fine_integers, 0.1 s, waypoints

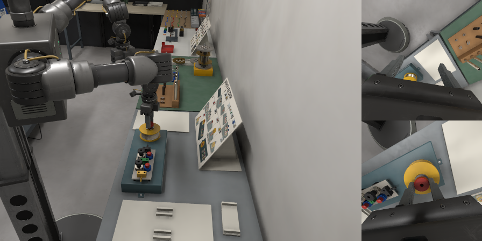R 462 34 979, 0 0 -100, 53 85 0, 37. L 400 294 1138, 0 0 -100, 95 32 0, 90. Camera 211 -1031 1705, 30 78 -54, 94 -33 4
46183,3396,97935,8584,30209,-24,3678,39963,29397,113750,-18247,-25557,15,9003

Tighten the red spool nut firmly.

46181,3423,97940,12952,28613,-30,3295,39884,29449,113716,-18157,-25609,-3,9003
